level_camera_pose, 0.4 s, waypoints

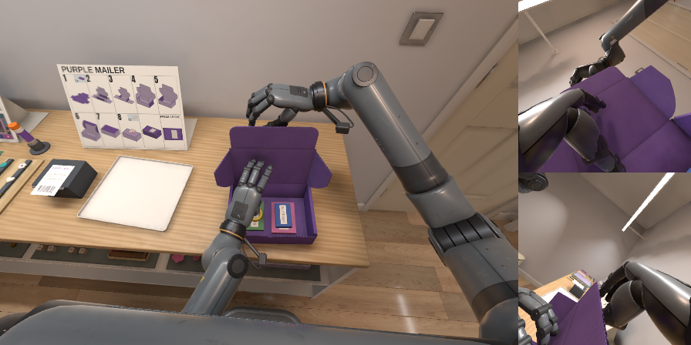R -1 364 415, -64 77 1, -77 -64 1, 19, tips 17 27 123, 25 62 125, 6 63 125, -14 64 121. L 8 517 334, 32 47 82, -17 88 -44, 96, tips 17 13 122, 29 -104 124, 6 -107 125, -18 -107 121. Base. Camera 1479, 0 81 59, 100 0 0
R500591354436577501423436501019t500500500i500500500m500500500r500500500 L502629334532547582483588456096t500500500i500500500m500500500r500500500 B500500500

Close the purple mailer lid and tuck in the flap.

R500591354436576501424435501006t499506500i500493500m500492500r500492500 Lt500501500i500497499
